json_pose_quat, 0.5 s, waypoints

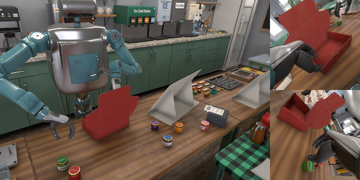R 533 -261 116, 20 2 -98, 33 94 8, 37, tips 15 21 124, 21 73 125, 4 73 126. L 352 87 128, -3 -23 -97, -99 14 -1, 35, tips 15 -22 124, 21 -72 125, 4 -72 125. Base. Camera 1282 -382 706, -74 51 -44, 55 83 4
{"right": {"position": [0.533, -0.261, 0.116], "rotation": [0.097, 0.174, 0.980, 0.026], "gripper": 0.037, "thumb": [0.015, 0.021, 0.124], "index": [0.021, 0.073, 0.125], "middle": [0.004, 0.073, 0.126]}, "left": {"position": [0.352, 0.087, 0.128], "rotation": [0.085, 0.649, -0.752, 0.078], "gripper": 0.035, "thumb": [0.015, -0.022, 0.124], "index": [0.021, -0.072, 0.125], "middle": [0.004, -0.072, 0.125]}, "base": [0.000, 0.000, 0.000]}

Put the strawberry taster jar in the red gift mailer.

{"right": {"position": [0.604, -0.269, 0.109], "rotation": [0.130, 0.244, 0.961, 0.022], "gripper": 0.073, "thumb": [0.015, 0.001, 0.124], "index": [0.021, 0.092, 0.126], "middle": [0.004, 0.093, 0.126]}, "left": {"position": [0.353, 0.122, 0.144], "rotation": [0.082, 0.606, -0.789, 0.064], "gripper": 0.041, "thumb": [0.015, -0.019, 0.124], "index": [0.021, -0.075, 0.125], "middle": [0.004, -0.075, 0.125]}}
